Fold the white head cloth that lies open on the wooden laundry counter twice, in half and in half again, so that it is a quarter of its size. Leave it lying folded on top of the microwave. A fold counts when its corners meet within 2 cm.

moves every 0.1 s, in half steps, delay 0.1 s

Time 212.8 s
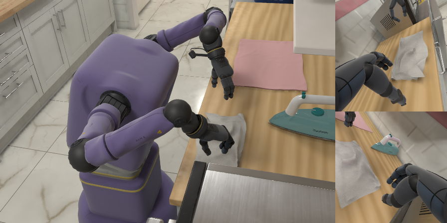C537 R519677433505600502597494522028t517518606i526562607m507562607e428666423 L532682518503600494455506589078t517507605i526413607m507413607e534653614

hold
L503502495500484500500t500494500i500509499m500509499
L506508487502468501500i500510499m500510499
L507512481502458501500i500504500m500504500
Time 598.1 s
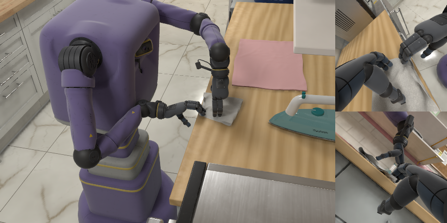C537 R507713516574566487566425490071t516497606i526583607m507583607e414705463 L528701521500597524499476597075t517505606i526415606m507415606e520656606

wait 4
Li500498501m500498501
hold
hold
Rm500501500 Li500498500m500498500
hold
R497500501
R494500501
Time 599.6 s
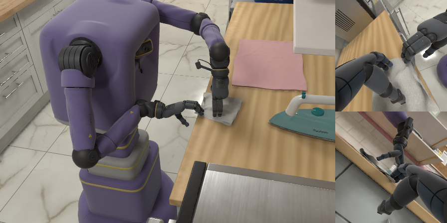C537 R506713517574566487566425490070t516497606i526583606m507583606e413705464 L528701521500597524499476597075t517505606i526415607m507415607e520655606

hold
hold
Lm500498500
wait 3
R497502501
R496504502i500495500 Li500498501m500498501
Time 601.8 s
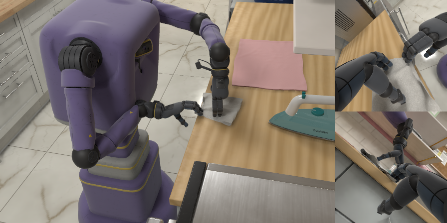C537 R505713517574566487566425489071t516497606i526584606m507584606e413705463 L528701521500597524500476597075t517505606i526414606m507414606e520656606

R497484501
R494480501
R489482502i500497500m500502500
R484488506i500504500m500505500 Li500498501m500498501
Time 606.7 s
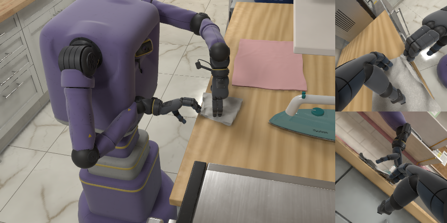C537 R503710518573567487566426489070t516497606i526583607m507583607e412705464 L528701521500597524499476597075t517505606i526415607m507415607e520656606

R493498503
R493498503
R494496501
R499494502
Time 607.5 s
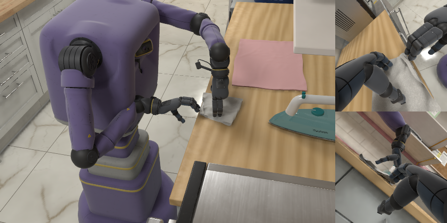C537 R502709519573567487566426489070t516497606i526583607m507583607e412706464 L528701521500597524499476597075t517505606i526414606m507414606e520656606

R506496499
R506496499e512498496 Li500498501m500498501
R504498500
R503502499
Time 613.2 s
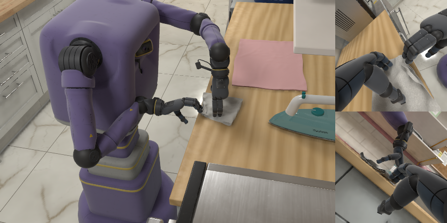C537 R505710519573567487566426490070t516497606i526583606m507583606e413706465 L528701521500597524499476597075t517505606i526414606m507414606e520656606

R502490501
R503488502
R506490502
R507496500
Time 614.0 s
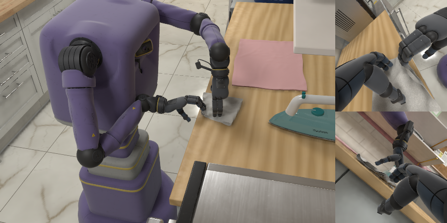C537 R508708519573567487566426490070t516497606i526583606m507583606e416706465 L528701521500597524499476597075t517505606i526415607m507415607e520656606

R507500500
R508500498
R506502499 Lm500498500
R500504500
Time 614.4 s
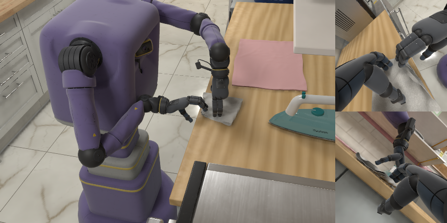C537 R510709518573567487566426489070t516497606i526583606m507583606e418706465 L528701521500597524499476597075t517505606i526414606m507414606e520656606

R499506502
R500506500
R500506500
R497506501
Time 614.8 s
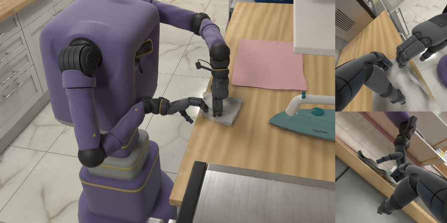C537 R510710518573567487566426490070t516497606i526583606m507583606e417706465 L528701521500597524499476597075t517505606i526414606m507414606e520656606

R497506501
R497504501 Li500498501
R499502502 Lm500498501
Ri500501500
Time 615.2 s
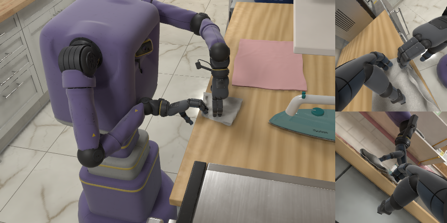C537 R510712518573567487566426490070t516497606i526583606m507583606e417706465 L528701521500597524499476597075t517505606i526414606m507414606e520656606

hold
Lm500498500
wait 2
Li500498499
R498500499 Lm500498499
R498502499
R499504502
R499502502i500499500
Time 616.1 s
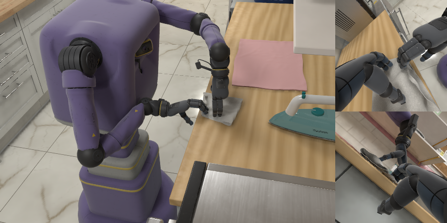C537 R510712518573567487566426490071t516497606i526584606m507584606e416706466 L528701521500597524499476597075t517505606i526414606m507414606e520656606

hold
Li500499500
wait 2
Ri500498501
R499502502m500498501
hold
Lm500498501
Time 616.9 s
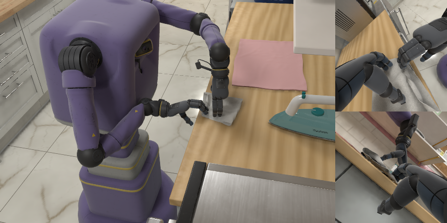C537 R510713518573567487566426490072t516497606i526584607m507584607e416706466 L528701521500597524499476597075t517505606i526414606m507414606e520656606

Ri500497500m500497500 Li500499501
hold
Ri500496500m500496500
Lm500498500
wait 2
Rm500496500
R497502501i500496500 Li500498499
R496502500 Lm500498499
R494502501
R492502502
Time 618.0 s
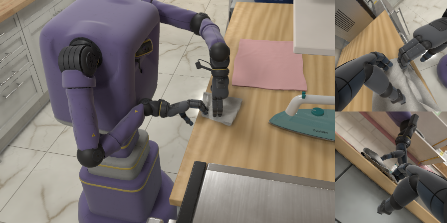C537 R510713518573567487566426490071t516497606i526583606m507583606e416706465 L528701521500597524499476597075t517505606i526415606m507415606e520656606

R492502502
R493502500
R494502501
R494502501m500495501
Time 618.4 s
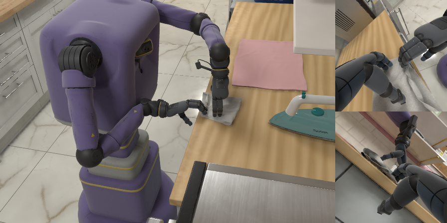C537 R509713518573567487566426490071t516497606i526584606m507584606e415706465 L528701521500597524500476597075t517505606i526414606m507414606e520656606

Ri500495501
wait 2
Li500499501m500498501
hold
Ri500494500m500494500
hold
R496502502
R493502503e503498495
R491502504
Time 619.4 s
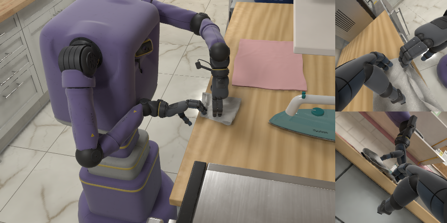C537 R509713518573567487566425490070t516497606i526583607m507583607e415706465 L528701521500597524500476597075t517505606i526415607m507415607e520656606

R492502502 Li500498499m500498499
R492502502
R492502502
R492502502
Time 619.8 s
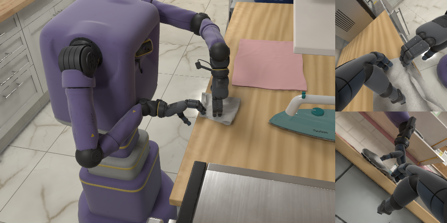C537 R508712518573567487566425490070t516497606i526583607m507583607e415706465 L528701521500597524500476597075t517505606i526415606m507415606e520656606

Lm500498500
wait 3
Ri500496500
Rm500496500
Li500499501
Lm500498501
R499506502500502496500i500497500m500497500
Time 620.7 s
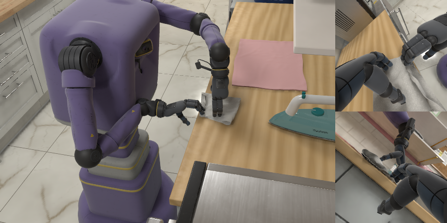C537 R507712518573567487566425490069t516497606i526582606m507582606e415706465 L528701521500597524500476597075t517505606i526414606m507415606e520656606

R501510503501504484500
R502512504502506478500
R502510504502506475500
R502510504502506475500
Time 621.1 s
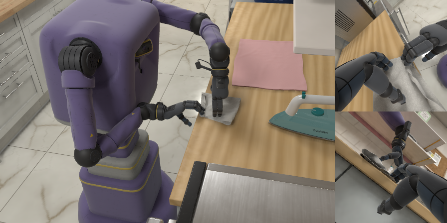C537 R508714519581557485555418487070t516497606i526583606m507583606e413707467 L528701521500597524499476597075t517505606i526415607m507415607e520656606

R504510505502506475500
R505508503502506475500i500497501m500497501 Li500498499m500498499
R505508503502506475500
R502506504501504479500
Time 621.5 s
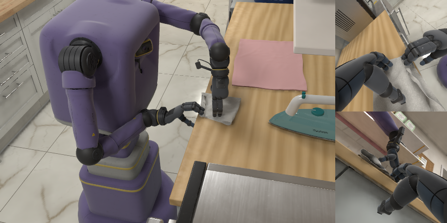C537 R509715519590540482538409484070t516497606i526583606m507583606e414709471 L528701521500597524500476597075t517505606i526415607m507415607e520656606

R501504503
R499504502501500498500
hold
R499504502i500496500m500496500
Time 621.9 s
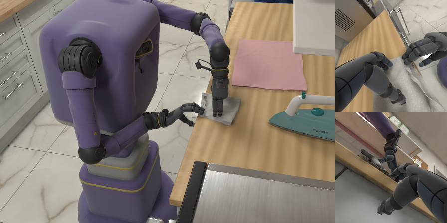C537 R509715519592534481531406483071t516497606i526584607m507584607e415710473 L528701521500597524500476597075t517505606i526414606m507414606e520656606

R499506502
R499506502
Ri500495500m500495500
Ri500494500m500494500 Li500499501m500498501
hold
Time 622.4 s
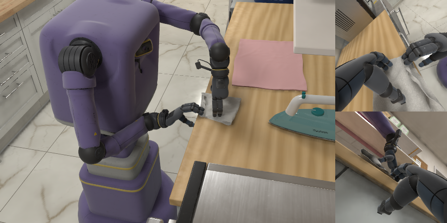C537 R509716519592534481531406483072t516497606i526585606m507585606e415710473 L528701521500597524499476597075t517505606i526414607m507414607e520656606

hold
R499508502i500493501m500493501 Lm500498500
R499510502
R499510502m500492501
Ri500491501
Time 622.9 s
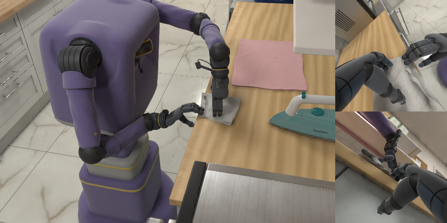C537 R509716519592533481530406483073t516497606i526585606m507585606e415710473 L528701521500597524499476597075t517505606i526414607m507414607e520656606

hold
Rm500490501 Li500499499
Ri500490500m500489500
Ri500489500
Rm500489500
hold
Ri500489501m500489501 Lm500499500
R497502501
R496494502500500504500m500488501
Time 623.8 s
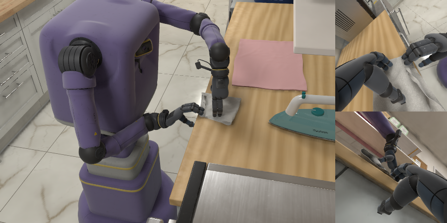C537 R509715519592533481530406483070t516497606i526583606m507583606e415710473 L528701521500597524499476597075t517505606i526415606m507415606e520656606

R492490505496504507500i500490500
R487488509495506508500 Li500499500
R481488511495508508500m500494500 L498506503m500498500
R478488512495508508500i500501500m500498500
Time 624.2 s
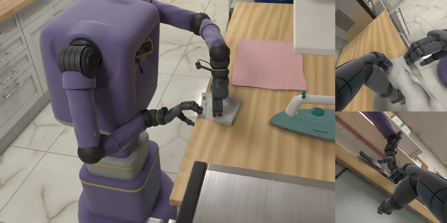C537 R507713520590537476534407485062t516497606i526575607m507575607e413711475 L528701521500597524500476597074t517505606i526415606m507415606e520656606

R477486514495510508500i500507500m500503500
R474488514495510508500i500508500m500507500
R474494514498508506500i500507500m500507500
R478498512501508506500
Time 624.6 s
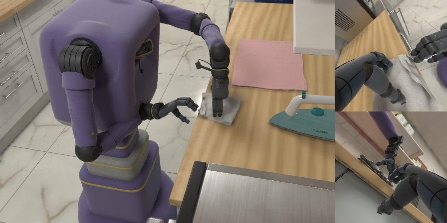C537 R502711523586541469539409486068t516497606i526581607m507581607e410712479 L528701521500597524499476597075t517505606i526415606m507415606e520656606

R486500508
Li500498501m500498501
R498498499
hold
L498506503
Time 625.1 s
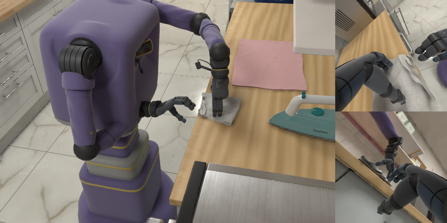C537 R500712524584543467540410484070t516497606i526583607m507583607e409713480 L528701521500597524499476597074t517505606i526415607m507415607e520656606

L498498503
L498490503
L496482502i500499499m500498499
L491476504i500501499m500500499
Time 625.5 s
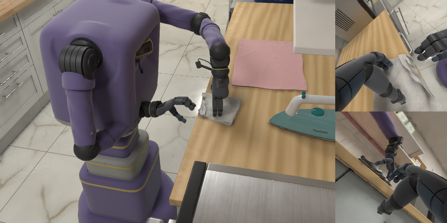C537 R500712524584543467540410484070t516497606i526583607m507583607e409713480 L528699521500597525499475597076t517505606i526413607m507413607e520655605

L482478505m500501500
L476486508m500501500
L476496508i500501500m500501500
L479504508
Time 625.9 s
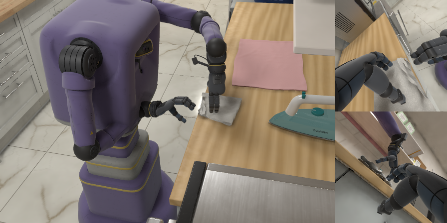C537 R500712524584543467540410484070t516497606i526583607m507583607e409713480 L524696523500597525500475597075t517505606i526414606m507414606e521654607

L484510506
L492514505
L496516502
L497514501
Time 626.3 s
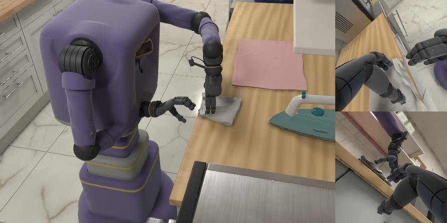C537 R500712524584543467540410484070t516497606i526583607m507583607e409713480 L522699523500597525499475597075t517505606i526414606m507414606e521655608

L499508502
L499504502
L499504502
hold
hold
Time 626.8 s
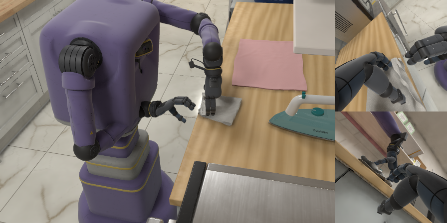C537 R500712524584543467540410484070t516497606i526583607m507583607e409712480 L522701523500597525500475597074t517505606i526415606m507415606e520656608

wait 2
R499504497499496497500 Li500499500m500499500
R500510496499494497500 L498504503
R500514493498494499500 L496506502
R502514494500494500500 L493506503
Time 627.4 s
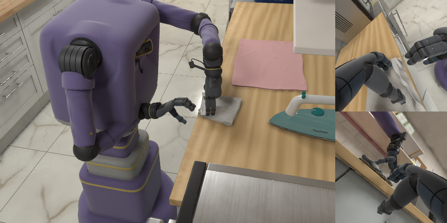C537 R500713523585542469539409486070t516497606i526583607m507583607e409712479 L522701523500597524500476597074t517505606i526415606m507415606e520657608

R502514494500494500500 L492504505i500498501m500498501
R500514493499494497500 L490504505
R499514494499492497500 L490504505
R499512494498492499500 L490506505i500499500m500499500e500496500
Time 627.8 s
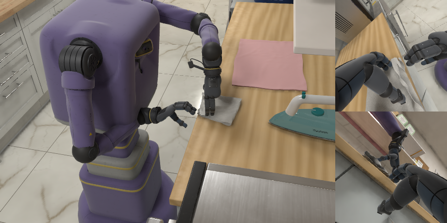C537 R501717521587541474539409488070t516497606i526583607m507583607e409710475 L521701523500597524499476597075t517505606i526414607m507414607e520657609

R500506496
hold
hold
Li500501500m500501500
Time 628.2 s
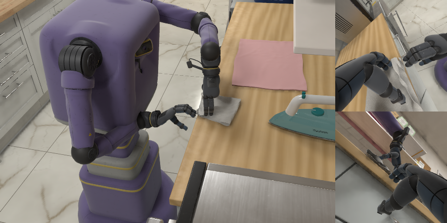C537 R501719521588541476539409490070t516497606i526583607m507583607e409710473 L520701523500597524499476597075t517505606i526414607m507414607e520656609

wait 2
R502498501
R504500500
R506500499
R506498499 Lm500501500
R504494500 Li500501500
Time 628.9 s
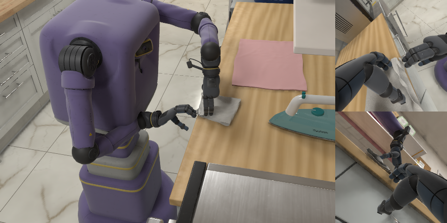C537 R502719520588541476539409490070t516497606i526583607m507583607e410710473 L520701523500597524499476597075t517505606i526414607m507414607e520656609

R502490501
R500488500
R500490500
R500490500
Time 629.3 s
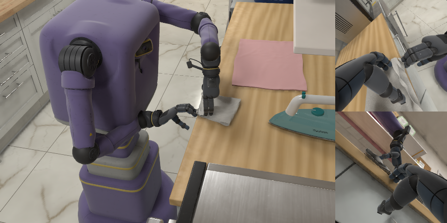C537 R503717520588541476539409490069t516497606i526582607m507582607e410710473 L520701523500597524499476597075t517505606i526415606m507415606e520656609

R500490500i500501499
R499492502
R499492502
R499492502
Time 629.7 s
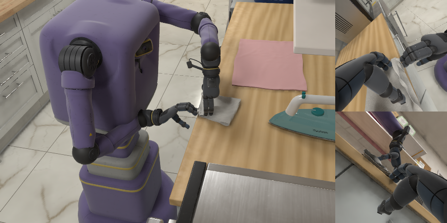C537 R503716520588541476539409490070t516497606i526583607m507583607e410710473 L520701523500597524499476597075t517505606i526415606m507415606e520656609

R502492501
R503492499
R503492499
R503494499
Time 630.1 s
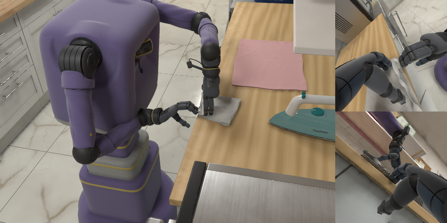C537 R504715520588541476539409490070t516497606i526583607m507583607e410710473 L520701523500597524499476597075t517505606i526415606m507415606e520656609

R503494499
R502494501
hold
hold
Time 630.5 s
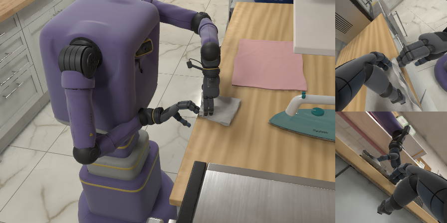C537 R504714520588541476539409490070t516497606i526583607m507583607e410710473 L520701523500597524499476597075t517505606i526415606m507415606e520656609

hold
R499496502
R499492502
R500490500
R500490500
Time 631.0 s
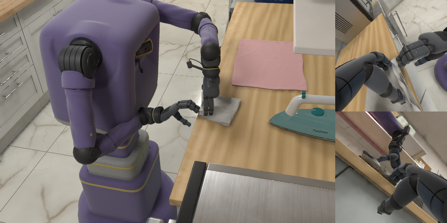C537 R505713520588541476539409490070t516497606i526583607m507583607e410710473 L520701523500597524499476597075t517505606i526415606m507415606e520656609

R501492498e509500494
R503494499e510500495
R503494499
R503492499
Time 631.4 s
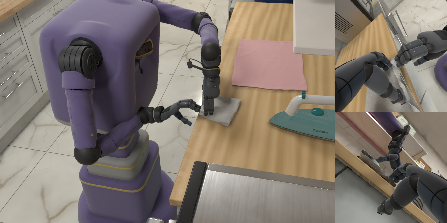C537 R505712519588541476539409490070t516497606i526583607m507583607e412710472 L520701523500597524499476597075t517505606i526415606m507415606e521656609

R504494498 Li500500501m500500501
R506496499
R506498499
R506498499
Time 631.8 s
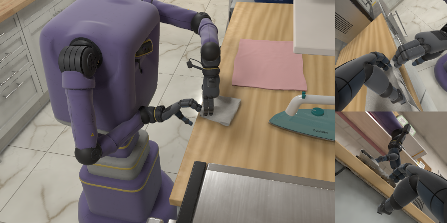C537 R506711519588541476539409490070t516497606i526583607m507583607e412709472 L520701523500597524499476597075t517505606i526415607m507415607e521656609

R504500498
R501502498
R500504500
R499504502
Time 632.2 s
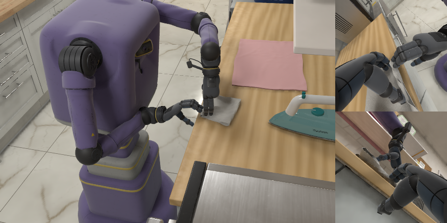C537 R507712518588540476539409490070t516497606i526583607m507583607e413709472 L520701523500597524499476597075t517505606i526415607m507415607e521656609

R499504502 Lm500500499
R497504501 Li500500499
R497504501
R497504501
